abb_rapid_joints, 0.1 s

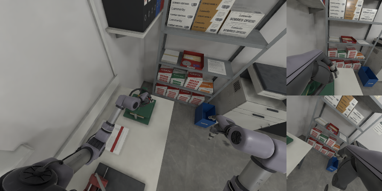R joints 28 19 115 -161 105 -172, 529 -223 380, 0 0 -100, 100 0 0, 96, tips 15 -12 123, 26 105 124, 5 106 125, -16 106 122, -40 102 103. L joints 13 12 96 -155 59 -141, 595 155 255, 27 -58 -77, -90 -43 0, 0, tips 14 -46 122, 21 -51 126, 5 -46 123, -12 -43 56, -28 -40 51. Torso joints 656. Base. Camera 223 33 908, 49 26 -83, 47 -88 0
T_ROB_R: MoveAbsJ [28.1,18.5,115.2,-160.9,105.1,-171.9], vmax, fine, tool0;
T_ROB_R: g_MoveTo 96.0;
T_ROB_R: Set_thumb [15.0,-11.9,123.1];
T_ROB_R: Set_index [25.9,105.4,124.4];
T_ROB_R: Set_middle [5.0,106.2,125.3];
T_ROB_R: Set_ring [-16.1,106.2,121.7];
T_ROB_R: Set_little [-39.7,102.0,103.2];
T_ROB_L: MoveAbsJ [13.3,12.2,96.2,-154.9,58.6,-141.1], vmax, fine, tool0;
T_ROB_L: g_MoveTo 0.0;
T_ROB_L: Set_thumb [14.2,-46.3,122.1];
T_ROB_L: Set_index [20.7,-50.9,125.8];
T_ROB_L: Set_middle [5.0,-46.1,123.4];
T_ROB_L: Set_ring [-11.8,-43.0,55.7];
T_ROB_L: Set_little [-27.7,-40.1,50.6];
Set_torso [656.5];
Set_base [0.0,0.0,0.0];

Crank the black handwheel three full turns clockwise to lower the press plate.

T_ROB_R: MoveAbsJ [28.0,18.4,115.4,-161.1,105.1,-171.9], vmax, fine, tool0;
T_ROB_L: MoveAbsJ [5.6,21.0,104.4,-148.8,57.8,-137.1], vmax, fine, tool0;
T_ROB_L: Set_thumb [20.9,-79.7,100.8];
T_ROB_L: Set_index [18.7,-26.0,113.7];
T_ROB_L: Set_middle [5.0,-30.7,112.6];
T_ROB_L: Set_ring [-11.6,-42.8,55.9];
T_ROB_L: Set_little [-27.5,-40.0,50.9];
Set_base [0.1,0.1,0.0];
